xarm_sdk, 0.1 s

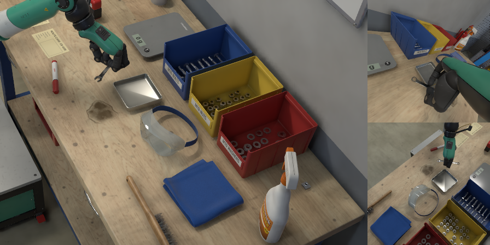R 417 428 62, -4 5 -100, 86 51 -1, 0, tips 24 45 133, 27 70 135, 9 54 86. Camera 1643 -187 1378, -53 40 -75, 50 86 11
arm.set_servo_cartesian([416.9, 427.8, 62.4, -179.7, -3.5, 120.9])
arm.set_gripper_position(0)
arm.move_thumb(23.8, 45.0, 132.9)
arm.move_index(27.2, 69.9, 134.8)
arm.move_middle(9.0, 54.4, 85.6)

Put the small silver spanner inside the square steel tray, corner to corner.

arm.set_servo_cartesian([425.0, 437.4, 66.3, -179.8, -4.9, 129.4])
arm.move_thumb(23.9, 46.8, 132.0)
arm.move_index(27.2, 68.3, 133.9)
arm.move_middle(8.9, 54.4, 85.5)
